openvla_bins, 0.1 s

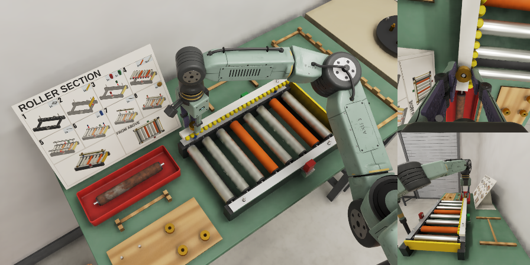R -16 -25 1005, 2 54 84, 63 65 -43, 26. Base. Camera 1815, -2 -55 -84

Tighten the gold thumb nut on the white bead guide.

128 128 128 128 131 133 33 128 128 128
